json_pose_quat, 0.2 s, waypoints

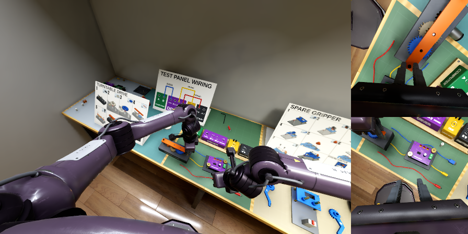R 368 -124 184, 35 12 -93, 32 -95 0, 34. L 517 27 83, 0 0 -100, 97 24 0, 15. Base. Camera 134 15 782, 65 14 -75, 20 -98 0
{"right": {"position": [0.368, -0.124, 0.184], "rotation": [0.030, -0.969, -0.162, -0.187], "gripper": 0.034}, "left": {"position": [0.517, 0.027, 0.083], "rotation": [0.003, -0.618, -0.786, -0.001], "gripper": 0.015}, "base": [0.000, 0.000, 0.000]}

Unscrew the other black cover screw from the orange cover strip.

{"right": {"position": [0.368, -0.123, 0.184], "rotation": [0.033, -0.969, -0.161, -0.186]}, "left": {"position": [0.517, 0.027, 0.084], "rotation": [0.002, -0.890, -0.455, 0.000]}}
